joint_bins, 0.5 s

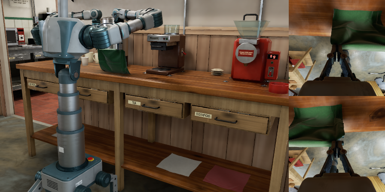R joints 112 30 -89 110 -71 94 -99, 410 -72 1094, 1 0 -100, -1 -100 0, 2. L joints 111 38 -88 113 109 -96 76, 411 123 1096, 0 0 -100, 0 -100 0, 2. Torso joints 349. Base. Camera -1061 -1145 1226, 83 49 -25, 51 -86 1

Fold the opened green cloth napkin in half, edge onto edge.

144 122 144 105 147 151 119 6 148 120 138 105 149 108 121 3 127 128 128 128
